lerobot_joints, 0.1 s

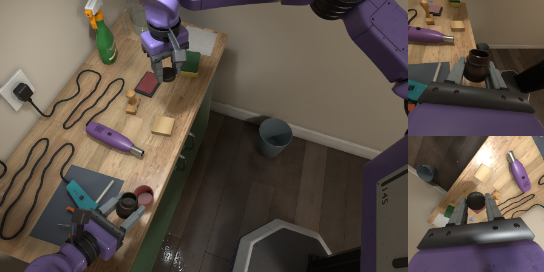R joints 114 28 59 62 86 101 -148, 633 -240 209, 0 0 -100, 60 80 0, 41. L joints 77 19 76 35 13 -96 102, 609 70 76, -23 -87 -43, -97 26 0, 49. Torso joints 730. Camera 426 204 730, 10 -50 -86, -95 -31 7
{"right_j1.pos": 113.9, "right_j2.pos": 28.4, "right_j3.pos": 58.5, "right_j4.pos": 61.6, "right_j5.pos": 86.2, "right_j6.pos": 101.0, "right_j7.pos": -148.3, "right_grip.pos": 43, "left_j1.pos": 77.4, "left_j2.pos": 18.6, "left_j3.pos": 76.2, "left_j4.pos": 34.8, "left_j5.pos": 13.1, "left_j6.pos": -96.2, "left_j7.pos": 101.7, "left_grip.pos": 52, "t1.pos": 730.2}

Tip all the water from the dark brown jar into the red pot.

{"right_j1.pos": 113.9, "right_j2.pos": 28.5, "right_j3.pos": 58.5, "right_j4.pos": 61.7, "right_j5.pos": 86.2, "right_j6.pos": 101.0, "right_j7.pos": -148.3, "right_grip.pos": 33, "left_j1.pos": 80.1, "left_j2.pos": 20.4, "left_j3.pos": 75.6, "left_j4.pos": 41.1, "left_j5.pos": 1.9, "left_j6.pos": -89.6, "left_j7.pos": 103.6, "left_grip.pos": 42, "t1.pos": 730.4}
